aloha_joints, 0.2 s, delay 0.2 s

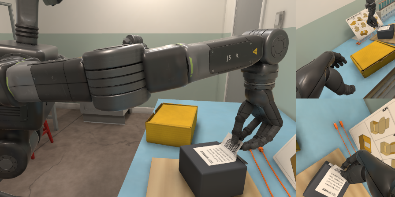R joints 111 46 -94 57 93 -93 10, 581 -399 116, -53 0 -85, 85 0 -53, 0, tips 17 42 124, 25 51 125, 2 51 125, -13 47 122, -28 49 109. L joints 70 41 -32 106 80 -76 13, 534 122 178, 3 -36 -93, -74 62 -26, 70, tips 15 -4 124, 21 -90 125, 4 -90 125, -13 -90 122, -28 -92 108. Torso joints 181. Base. Camera 260 -775 356, 24 93 -29, 97 -25 0
[1.219, 0.715, -0.563, 1.853, 1.396, -1.333, 0.221, 0.73, 0.015, -0.004, 0.124, 0.021, -0.090, 0.125, 0.004, -0.090, 0.125, -0.013, -0.090, 0.122, -0.028, -0.092, 0.108, 1.932, 0.810, -1.638, 0.988, 1.623, -1.615, 0.181, 0.00, 0.017, 0.042, 0.124, 0.025, 0.051, 0.125, 0.002, 0.051, 0.125, -0.013, 0.047, 0.122, -0.028, 0.049, 0.109, 0.181, 0.000, 0.000, 0.000]

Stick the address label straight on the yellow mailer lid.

[1.219, 0.715, -0.563, 1.854, 1.396, -1.333, 0.222, 0.73, 0.015, -0.005, 0.124, 0.021, -0.090, 0.125, 0.004, -0.090, 0.125, -0.013, -0.089, 0.122, -0.028, -0.092, 0.108, 1.966, 0.828, -1.626, 1.023, 1.624, -1.659, 0.199, 0.00, 0.019, 0.067, 0.111, 0.020, 0.036, 0.118, 0.004, 0.042, 0.120, -0.013, 0.047, 0.122, -0.028, 0.049, 0.109, 0.181, 0.000, 0.000, 0.000]
